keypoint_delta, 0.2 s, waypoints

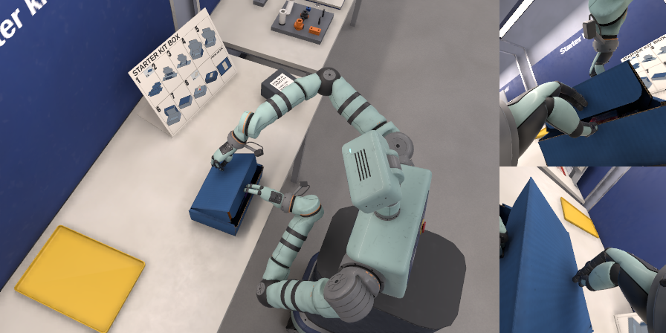R -91 1220 723, -9 100 -4, -91 -10 -41, 0, tips 11 45 101, 18 38 104, 3 41 105. L 14 1238 648, -65 60 46, 70 71 8, 34, tips 12 -16 104, 18 -62 105, 4 -63 105. Base. Camera 2137, 0 86 51, 100 0 0

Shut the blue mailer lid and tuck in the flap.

R500503500502501500502501500t505519489i498484491m502491494 L499500500503503501497497500t500500500i500497501m500498501 B500500500
